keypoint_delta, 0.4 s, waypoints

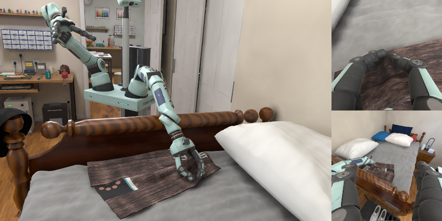R -428 76 1224, 63 39 -67, -73 0 -69, 152, tips 0 -92 177, 15 91 178, -15 91 178. L 157 615 939, 42 72 -55, -86 13 -50, 18, tips 0 14 177, 15 -11 178, -15 -42 178. Camera 1526, 2 32 95, 100 -5 0

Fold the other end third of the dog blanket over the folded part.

R500500499t500500500i500499500m500500500 L501503500509499506488502495t500491500i500508500m500501500
